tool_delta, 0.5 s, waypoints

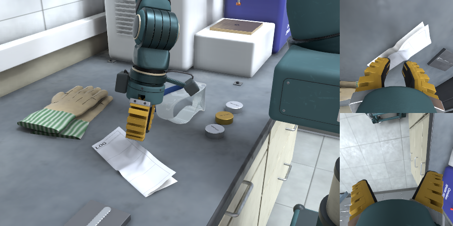R 595 186 1062, 0 100 0, -89 0 46, 87. L -62 358 635, -18 97 -14, -15 -17 -97, 29. Camera 1229, 0 45 89, 100 1 0

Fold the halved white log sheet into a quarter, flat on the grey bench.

R499500500500500500500 L513486509470487583498
